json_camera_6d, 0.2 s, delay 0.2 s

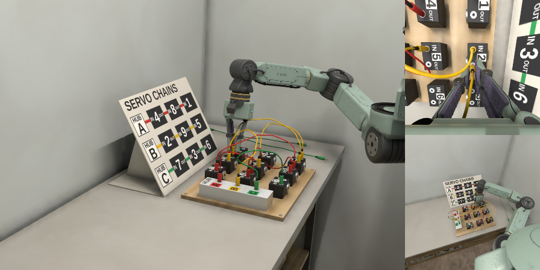R 103 36 1600, -11 98 14, -91 -15 38, 9. Base. Camera 604, 3 -95 -30
{"arm": {"position": [0.103, 0.036, 1.600], "rotation": [-0.395, 0.089, -0.915, -0.913, -0.153, 0.379], "gripper": 0.009}, "base": [0.000, 0.000, 0.000]}

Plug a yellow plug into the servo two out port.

{"arm": {"position": [0.102, 0.043, 1.602], "rotation": [-0.395, 0.089, -0.915, -0.913, -0.154, 0.379], "gripper": 0.005}, "base": [0.000, 0.000, 0.000]}
